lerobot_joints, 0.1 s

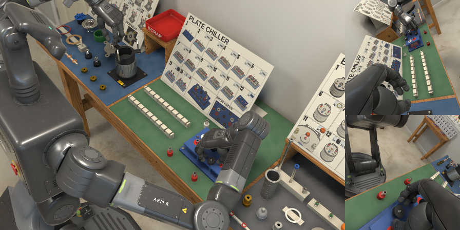R joints 57 47 -45 86 102 -103 -86, 436 -254 82, 0 0 -100, -51 86 0, 33, tips 15 23 124, 23 71 125, 6 70 125, -10 41 66, -21 39 60. L joints 93 73 -67 111 115 -77 -26, 402 265 264, 0 0 -100, -39 92 0, 14, tips 15 -32 124, 24 -61 126, 6 -61 125, -10 -40 66, -21 -39 59. Torso joints 251. Base. Camera -105 -747 1103, 41 53 -75, 79 -61 0
{"right_j1.pos": 57.4, "right_j2.pos": 46.8, "right_j3.pos": -44.6, "right_j4.pos": 86.1, "right_j5.pos": 102.0, "right_j6.pos": -103.3, "right_j7.pos": -85.6, "right_grip.pos": 34, "right_thumb_x.pos": 14.8, "right_thumb_y.pos": 22.7, "right_thumb_z.pos": 123.8, "right_index_x.pos": 23.4, "right_index_y.pos": 70.9, "right_index_z.pos": 125.3, "right_middle_x.pos": 6.0, "right_middle_y.pos": 70.4, "right_middle_z.pos": 124.9, "right_ring_x.pos": -10.1, "right_ring_y.pos": 40.6, "right_ring_z.pos": 66.3, "right_little_x.pos": -21.5, "right_little_y.pos": 39.1, "right_little_z.pos": 59.5, "left_j1.pos": 93.1, "left_j2.pos": 73.2, "left_j3.pos": -66.8, "left_j4.pos": 111.4, "left_j5.pos": 114.7, "left_j6.pos": -77.3, "left_j7.pos": -26.3, "left_grip.pos": 15, "left_thumb_x.pos": 14.7, "left_thumb_y.pos": -32.3, "left_thumb_z.pos": 124.2, "left_index_x.pos": 24.2, "left_index_y.pos": -61.1, "left_index_z.pos": 125.6, "left_middle_x.pos": 6.3, "left_middle_y.pos": -61.4, "left_middle_z.pos": 125.0, "left_ring_x.pos": -9.6, "left_ring_y.pos": -39.8, "left_ring_z.pos": 66.0, "left_little_x.pos": -21.0, "left_little_y.pos": -38.6, "left_little_z.pos": 59.2, "t1.pos": 251.3, "forward.pos": 0.0, "left.pos": 0.0, "turn_left.pos": 0.0}

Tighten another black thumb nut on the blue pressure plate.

{"right_j1.pos": 57.0, "right_j2.pos": 46.8, "right_j3.pos": -44.6, "right_j4.pos": 86.1, "right_j5.pos": 101.7, "right_j6.pos": -103.0, "right_j7.pos": -85.9, "right_grip.pos": 34, "right_thumb_x.pos": 15.2, "right_thumb_y.pos": 22.0, "right_thumb_z.pos": 123.8, "right_index_x.pos": 23.4, "right_index_y.pos": 70.7, "right_index_z.pos": 125.3, "right_middle_x.pos": 6.0, "right_middle_y.pos": 70.4, "right_middle_z.pos": 124.9, "right_ring_x.pos": -10.1, "right_ring_y.pos": 40.4, "right_ring_z.pos": 65.7, "right_little_x.pos": -21.3, "right_little_y.pos": 39.1, "right_little_z.pos": 59.8, "left_j1.pos": 93.1, "left_j2.pos": 73.2, "left_j3.pos": -66.8, "left_j4.pos": 111.4, "left_j5.pos": 114.7, "left_j6.pos": -77.2, "left_j7.pos": -26.3, "left_grip.pos": 15, "left_thumb_x.pos": 14.7, "left_thumb_y.pos": -32.4, "left_thumb_z.pos": 124.2, "left_index_x.pos": 24.1, "left_index_y.pos": -60.9, "left_index_z.pos": 125.5, "left_middle_x.pos": 6.2, "left_middle_y.pos": -60.8, "left_middle_z.pos": 125.0, "left_ring_x.pos": -9.7, "left_ring_y.pos": -39.8, "left_ring_z.pos": 65.9, "left_little_x.pos": -20.8, "left_little_y.pos": -38.6, "left_little_z.pos": 59.2, "t1.pos": 251.3, "forward.pos": 0.1, "left.pos": 0.0, "turn_left.pos": 0.0}
